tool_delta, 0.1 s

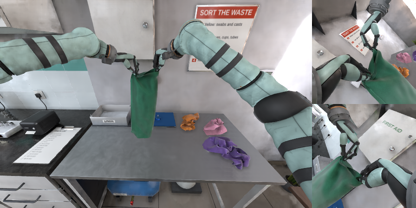R 6 98 487, -24 90 37, -48 -44 76, 0, tips 13 41 102, 19 47 106, 4 41 103. L -95 115 495, 32 90 29, -66 43 -61, 0, tips 11 -36 105, 19 -42 105, 3 -47 104. Base. Head 2 27. Camera 600, 0 50 87, 100 0 0

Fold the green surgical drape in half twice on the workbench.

R500500499t501509496i498488495m500500500 L500500500500500500500t504479492i497515493m500504498 B500500500
